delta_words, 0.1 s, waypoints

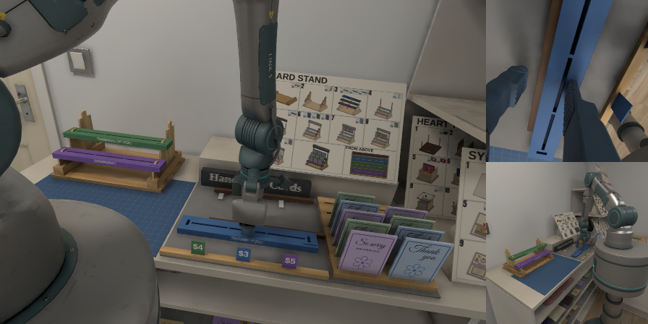R 48 442 524, 0 100 -1, -12 -1 -99, 54. Base. Camera 478, 4 45 89, 100 -8 0

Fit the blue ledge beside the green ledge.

R left 2 down 2 near 16 tipaway 0 B500499500
